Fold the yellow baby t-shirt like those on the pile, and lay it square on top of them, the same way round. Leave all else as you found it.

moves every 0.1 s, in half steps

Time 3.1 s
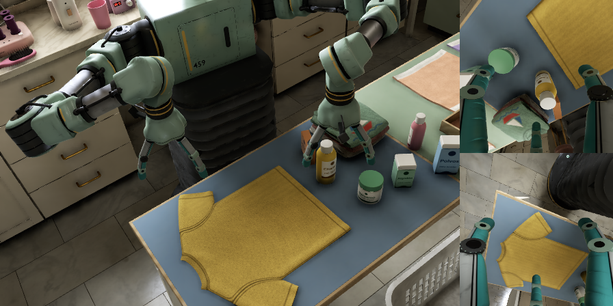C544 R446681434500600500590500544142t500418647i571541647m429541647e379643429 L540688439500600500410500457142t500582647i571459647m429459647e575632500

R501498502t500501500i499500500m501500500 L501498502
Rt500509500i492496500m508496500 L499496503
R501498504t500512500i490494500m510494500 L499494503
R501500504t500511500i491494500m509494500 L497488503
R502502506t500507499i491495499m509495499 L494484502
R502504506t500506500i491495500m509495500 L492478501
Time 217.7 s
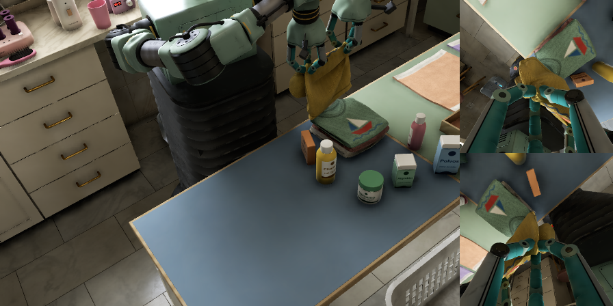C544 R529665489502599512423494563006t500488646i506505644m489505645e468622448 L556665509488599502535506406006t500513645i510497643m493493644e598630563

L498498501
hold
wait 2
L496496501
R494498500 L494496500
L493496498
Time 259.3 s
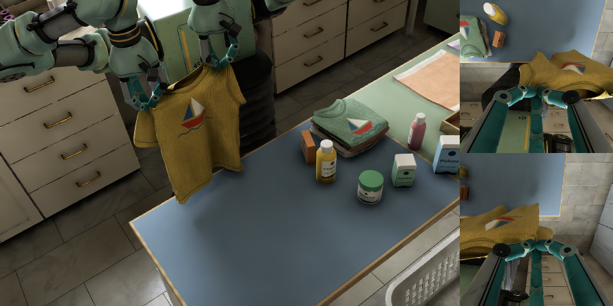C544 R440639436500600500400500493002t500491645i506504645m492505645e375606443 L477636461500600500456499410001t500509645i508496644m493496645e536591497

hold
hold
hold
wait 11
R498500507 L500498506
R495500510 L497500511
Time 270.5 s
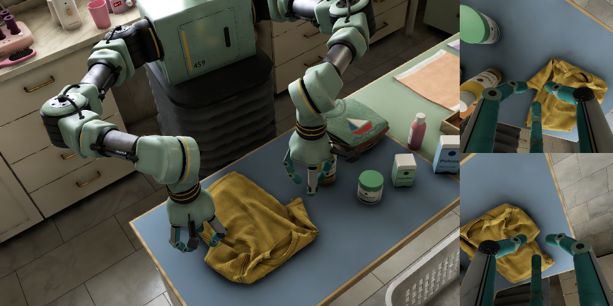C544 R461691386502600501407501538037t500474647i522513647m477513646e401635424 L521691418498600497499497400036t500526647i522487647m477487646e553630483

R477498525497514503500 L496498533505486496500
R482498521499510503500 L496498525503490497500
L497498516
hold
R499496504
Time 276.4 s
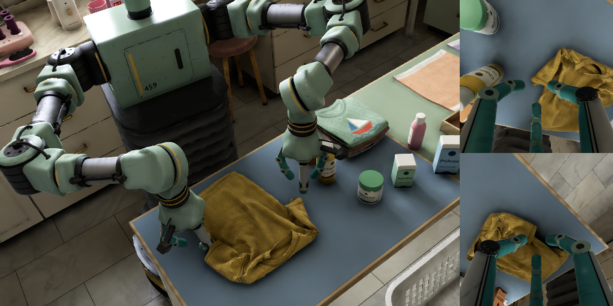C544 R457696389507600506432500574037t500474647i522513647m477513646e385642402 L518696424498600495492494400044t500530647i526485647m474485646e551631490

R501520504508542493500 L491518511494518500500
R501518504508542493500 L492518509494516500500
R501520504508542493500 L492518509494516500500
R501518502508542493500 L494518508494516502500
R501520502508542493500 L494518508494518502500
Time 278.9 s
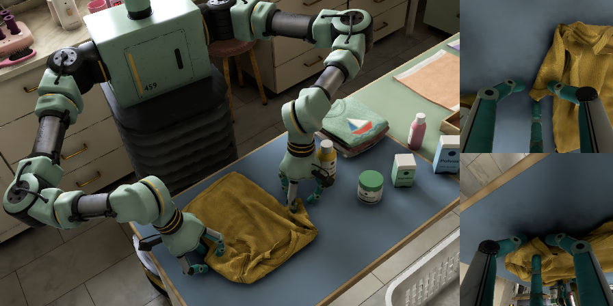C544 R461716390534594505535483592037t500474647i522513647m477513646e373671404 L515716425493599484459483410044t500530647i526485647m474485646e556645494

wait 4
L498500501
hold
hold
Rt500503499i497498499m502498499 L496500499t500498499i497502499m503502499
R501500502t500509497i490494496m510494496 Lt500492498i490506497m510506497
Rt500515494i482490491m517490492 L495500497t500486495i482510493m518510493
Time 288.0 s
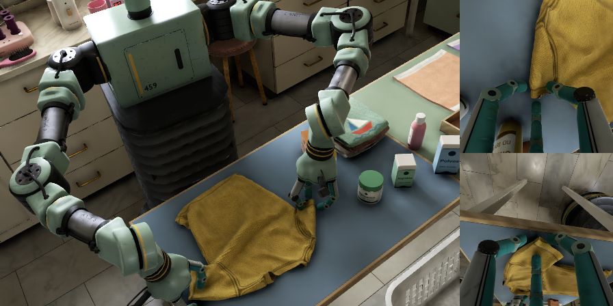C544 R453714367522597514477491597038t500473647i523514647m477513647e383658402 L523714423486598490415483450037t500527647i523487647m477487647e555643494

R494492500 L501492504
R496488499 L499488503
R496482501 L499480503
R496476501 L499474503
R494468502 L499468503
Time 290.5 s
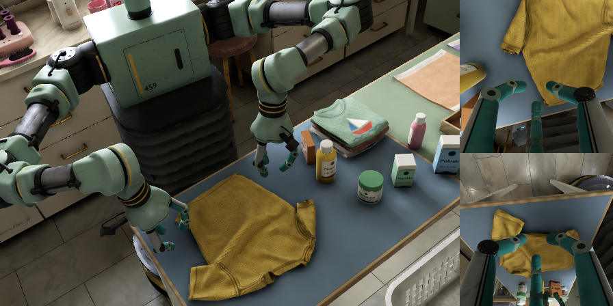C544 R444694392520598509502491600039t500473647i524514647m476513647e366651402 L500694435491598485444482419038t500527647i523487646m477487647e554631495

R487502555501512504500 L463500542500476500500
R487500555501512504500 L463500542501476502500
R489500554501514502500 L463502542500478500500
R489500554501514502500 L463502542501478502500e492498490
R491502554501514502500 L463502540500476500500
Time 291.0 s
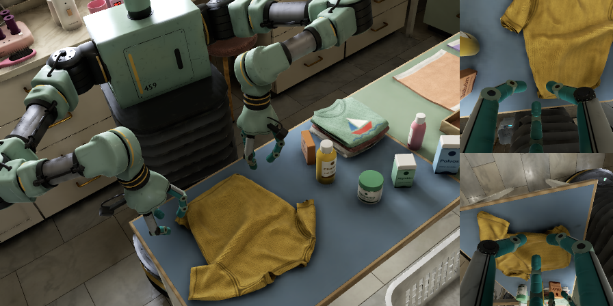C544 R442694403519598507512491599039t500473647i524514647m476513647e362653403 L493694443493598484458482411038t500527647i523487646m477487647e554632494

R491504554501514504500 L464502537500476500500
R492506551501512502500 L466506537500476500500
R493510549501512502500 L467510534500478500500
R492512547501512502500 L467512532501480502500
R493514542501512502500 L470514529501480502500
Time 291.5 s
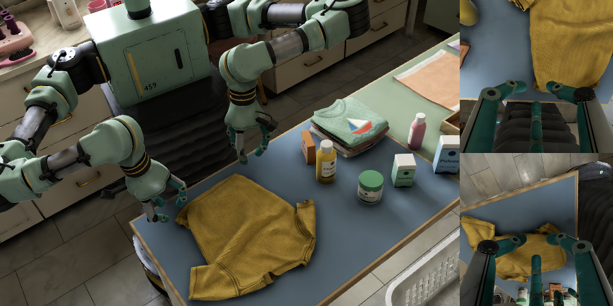C544 R440696412518598505521491597039t500473647i524514647m476513647e362655403 L486696450495598483473482405038t500527647i523487646m477487647e552632491

R494514540499510503500 L473514526501482502500
R494512534499508503500 L476514523500484500500
R495510529501508502500 L479512520500488500500
R498508524501506502500 L484510516500490500500
R497506518 L489506510500492500500
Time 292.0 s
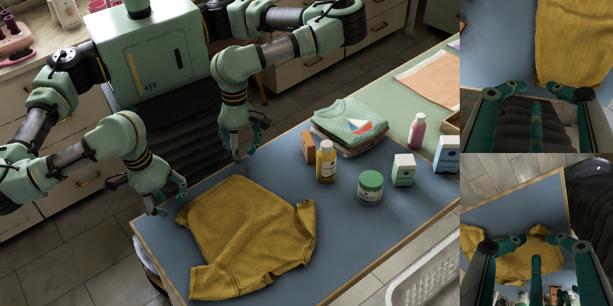C544 R439699418517598504527491596039t500473647i524514647m476513647e362658403 L482699454497598483483482403038t500527647i523487646m477487647e550634487

hold
L496500506
hold
hold
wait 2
R501500502 L501500502500504500500t500498499i497502499m504502498
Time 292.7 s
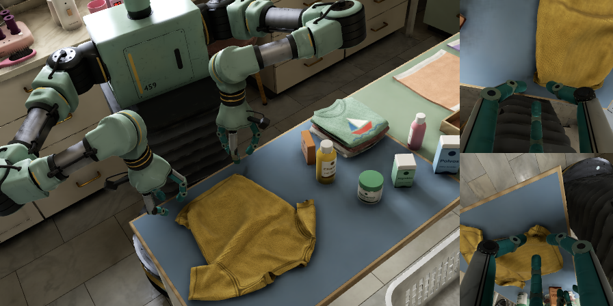C544 R439699419517598504527491596039t500473647i524514647m476513647e362658403 L481700454497598483484482403038t500527647i523487646m477487647e549634486

R501502502 L503502501500508500500t500491497i489506496m512507495
R501506504500502500500 L504506501500516500500t500497499i496502499m504502499
R499508504 L506508498500522500500t500491497i489506495m511506495
R500512506 L506512498500528500500t500501501i500500501m499500501
R499514504 L506514498498532501500t500503502i505497503m494497503
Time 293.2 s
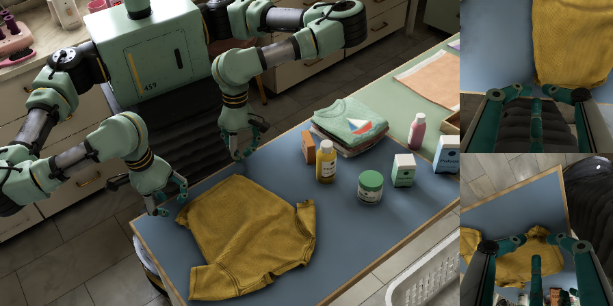C544 R439701419517598504528491596039t500473647i524514647m476513647e362659403 L482701454495598483474482405017t500519644i513492643m488493643e550635487

R499516504 L506516498498536501500
R501516504500502500500 L506516498498538501500
R501516504 L506516498498540501500
R501518504 L506516498498540501500
R501518504 L504516499498540501500
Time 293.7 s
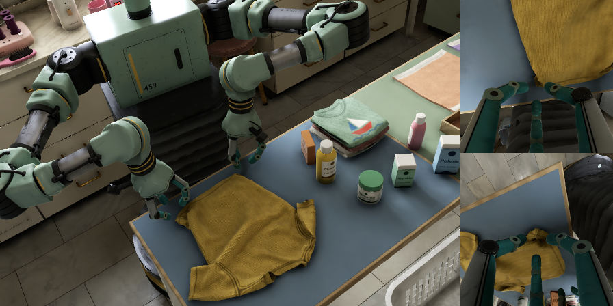C544 R439705420517598504528491595039t500473647i524514647m476513647e362662404 L483705453491598484450481415031t500524646i521488647m480488647e552637490

R501518504500502500500 L504516499499538503500
R501516504 L502518499499538503500
R501516504 L502518499499538503500
R501518504 L502518499498540501500
R501518504500502500500 L502518499498540501500
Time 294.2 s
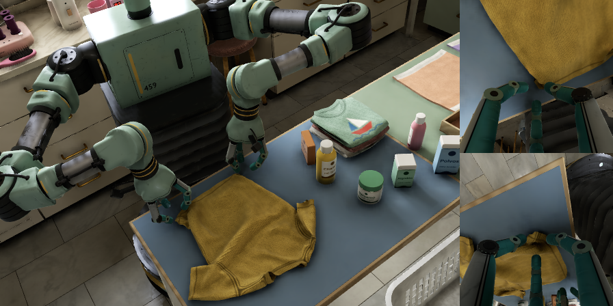C544 R440709420517598504529491595039t500473647i524514647m476513647e362664404 L483709453485598487429480432031t500524646i521488647m480488647e554640492

R501518504 L500518500498540501500
R501516502 L498518501498540501500
R503516501 L498516501500536500500
R503518501 L498516501500532500500e499502496
R503518503 L497516499500522500500e496500493
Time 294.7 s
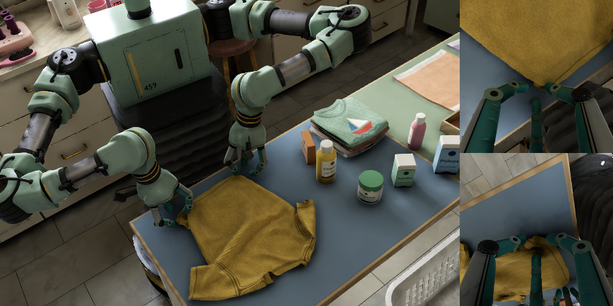C544 R440713420517598504530491595039t500473647i524514647m476513647e363667404 L483713452482598490414480453031t500524646i521488647m480488647e554641492

R501518504 L496516499e498506494
R501514504 L496514499
R501512502 L496514501
R503508501 L496510501
R501506502 L496508501
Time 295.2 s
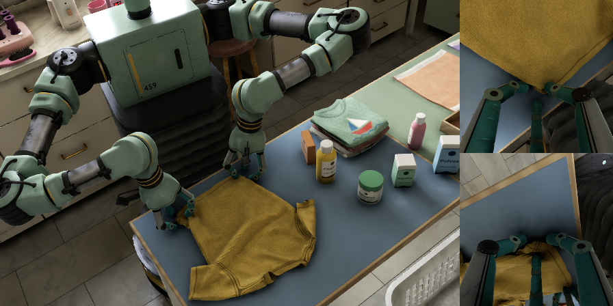C544 R441716420517598504530491595038t500473647i524514647m476513647e363669405 L483716452481598491412479458031t500524646i521488647m480488647e554643491

R501502502
hold
hold
R501500502t500504499i495497498m505497498 L496500501t500497499i495503498m505503498
R503500503t500512495i485491493m515491493 L496500499t500489496i486508494m514508494
Rt500519492i476486487m524487487 L493500498t500482492i478513487m522513487
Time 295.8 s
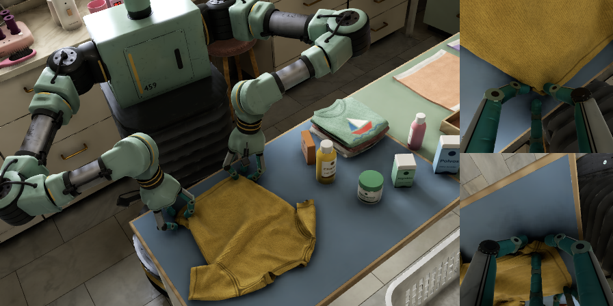C544 R441717420517598504530491595027t500478645i518511644m482510644e363669405 L482717452481598491412479458021t500520645i515491645m485491645e553643490

R503498503t500516493m520489489 L493498498t500481491i478513486m523513486
R503498503t500509497i489494495m511494495 L494498500t500487494
R505498503t500501502i500501503m501500502 L494498500i487506493m513506493
Rt500499502i502502504m499501503 L494498500t500491496i487506493
R505498503t500501501i500501502m501499502 L493498498t500490495i486507492m514507491
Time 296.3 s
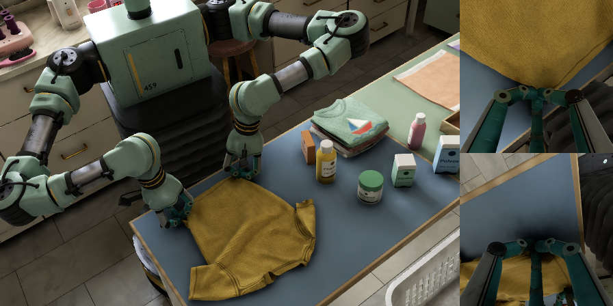C544 R442717420517598504530491595002t500489642i507503641m493504641e364670405 L481717451481598491412479458000t500508642i505498640m494498640e552643489

R503498503t500504500i496499500m505497500 L493500498t500489495i485507491m515507491
R503498503i495498499m505497499 L493500498t500488494m516508490
R503500503t500505499i494498498m506497498 L492500501i484508489
R503500503i494498498 L494498500t500487493m517508489
R505500503m506497497 L494498500
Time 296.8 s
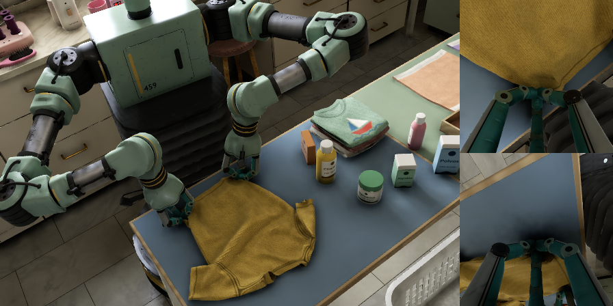C544 R443717421517598504530491595000t500491644i506503643m494503643e365670404 L480717451481598491412479458000t500508643i506498641m495498641e551644487

Rt500504498i494497497 Li483509488m517509488
Ri493497497 Lt500487492
L498498501i482509488m518509488
Lt500486492
Rm507496496
R501494502500502500500t500504498 L499496503500496500500m518509487
R499492503500504500500 L501494502500492500500t500485491
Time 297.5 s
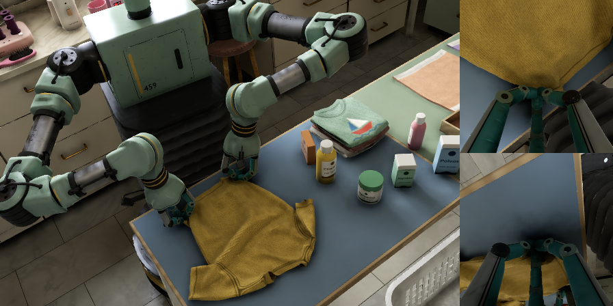C544 R443717421517598504530491595000t500492644i506502643m494503643e365670404 L479717450481598491412479458000t500508644i506498642m495498642e551644487

R499488503500506500500 L501490502500486500500
R499486503500506500500 L501486502500482500500i481510486
R498482501500508500500t500505498 L501482504502476499500
R496478501500510500500 L501478504502472499500
R496476501500512500500t500506497i492496495m509496495 L503476503502468499500m519510486
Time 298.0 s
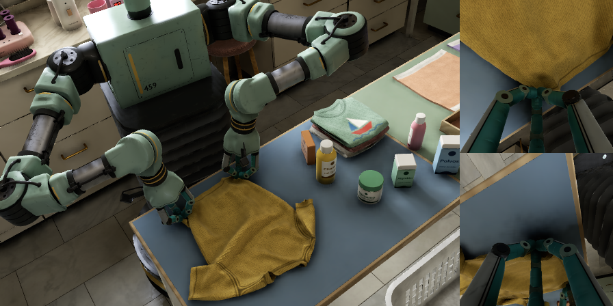C544 R443715421517598503535491593000t500492644i506502644m494503644e366669404 L480715450483598490418480446000t500508644i505498642m495498642e551643487

R496474501499512503500t500506497 L503474501503466501500
R496474501499512503500t500500503i500501503m499501503 L503474503503464501500
R496474501501512502500m499501503 L503474503503462501500
R494474502500512500500t500502502i499500502m501500502 L502476506502462499500t500503503i503497504m497497504
R494474502500514500500t500505500i496498500m504498500 L502476506504462499500t500501503i502498504m498498504
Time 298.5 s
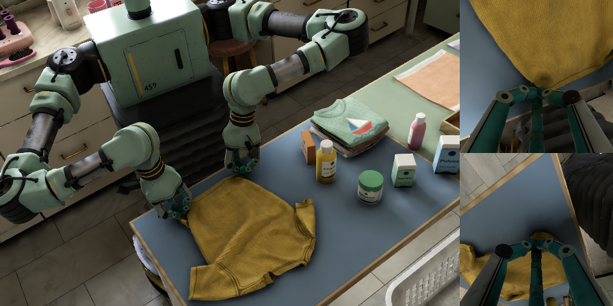C544 R442710421516599502543491590001t500491647i507504647m492504647e366666404 L481710451485598487434480427000t500509645i506498643m494498643e552641488

R494476502500512500500t500506497i493496496m506496496 L502476506504466499500t500499502i501498503m500499503
R496482501501510502500t500505497i494496497m506497497 L501482504503476501500t500496500i497501501m503501501
Rt500505497i494496497m506496497 Lt500495500i496502500m504502500
L501496502500494500500t500497499i498501499m503502499
R499498503500500500500 Lt500495498i494503497m506504497
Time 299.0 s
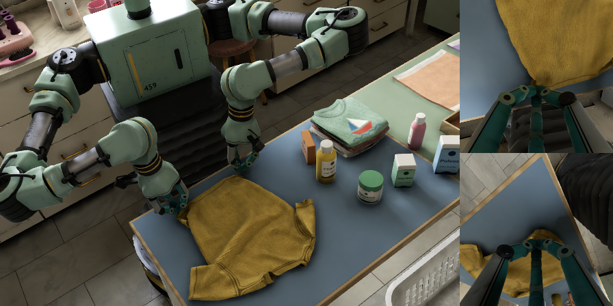C544 R442707420516599501548491587000t500492647i506503647m493504647e366664403 L481707451487598487447482417000t500508648i507496647m493496648e552640488

R499498503 Lt500494497m507504496
hold
R499498503500498500500t500505498i494497497m505497497 L499498503500498500500t500495498m506503497
R501498502498486501500t500498499i501501498m499501498 L498498501502488499500t500503499i501499499m499500499
R501498504496472501500t500486500i512507500m488507500 L498498501503476501500t500514500i511493500m488493500
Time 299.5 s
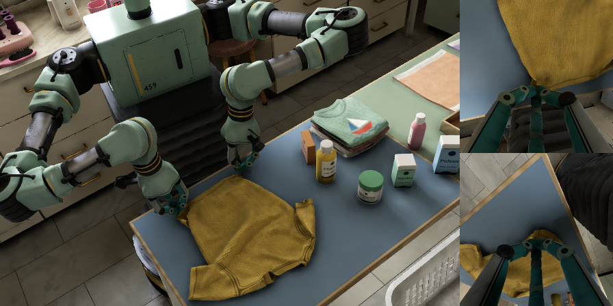C544 R441707421516599501547491588000t500492647i507503647m493504647e366664403 L481707451488598486448482416000t500508647i507496647m494496647e551640488

R503498503494462502500t500481500i518511500m482510500 L496498499504468501500t500519499i517490499m482490499
R503498503494456502500t500483500i516510500m484509500 L496498501504464501500t500517500i516491500m483490500
R503498503494456502500i510506500m490506500 L496498499506464500500
R501498504495456504500 L496498501506464500500
R501498504495456504500 L496500499506464500500
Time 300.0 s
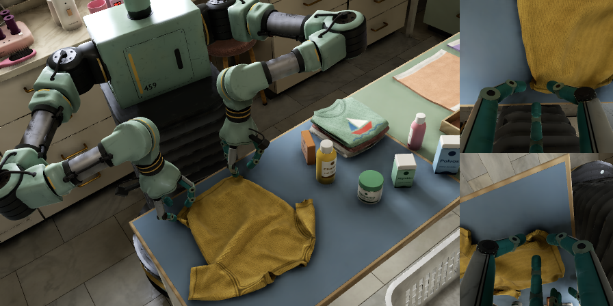C544 R442707421514599502520495598041t500472647i524514647m475514647e367661403 L481707451490599488469485406041t500528647i524486646m475486647e550641486

R501498504495456504500 L496500501504464501500
R503498503496456501500 L496498501504464501500
R501498504496456501500 L496498499504464501500
R501498504496456501500 L496498499504464501500
R501498504494456502500 L496498499506464500500
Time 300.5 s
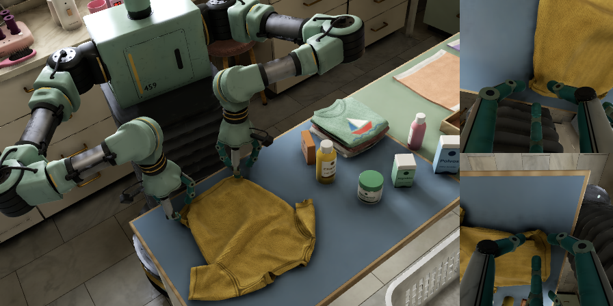C544 R442707421511599503489498599042t500471647i525514647m475515647e368658402 L480707450493599489494488401042t500529647i525486647m475485647e548643483

R503498503494456502500 L498498501506464500500
R504498505494456502500 L498498501506464500500
R504498505494456502500 L497498499504464501500
R502498506494456502500 L496498499504464501500
R501498504494456502500 L496498499504464501500
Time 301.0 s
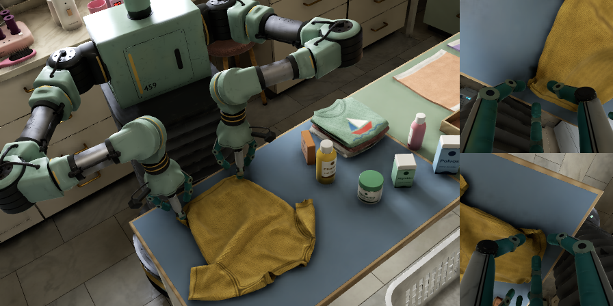C544 R443708422509600502460502591042t500471647i525514647m475515647e370655402 L479708450495599491519492402042t500529647i525486647m475485647e547644481

R501498504494456502500 L496500501504464501500
R501498504495456504500 L496500501504464501500
R503498503497460503500 L496498501504466501500
R501498504496472501500 L498498501504476501500
hold
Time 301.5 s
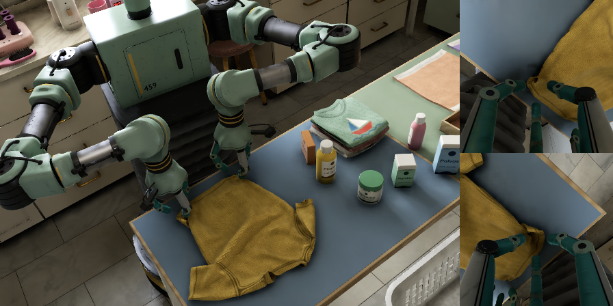C544 R443708422507600502435503576042t500471647i525514647m475515647e372652402 L479708450496600494542496409042t500529647i525486647m475485647e546646480

R499498503
hold
hold
R501502502 L499502503
R501506502 L498506501
R501512502 L500512500
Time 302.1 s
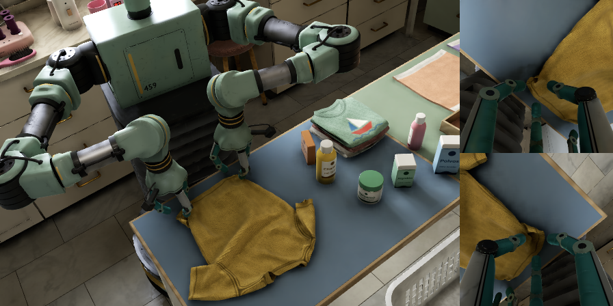C544 R443708422507600501434504575042t500471647i525514647m475515647e372652402 L479708450496600494543497410042t500529647i525486647m475485647e546646480

R499516503 L500516500
R499520503 L501520502
R499522503 L501520502
R501520502 L501522502
R501520502 L500520500
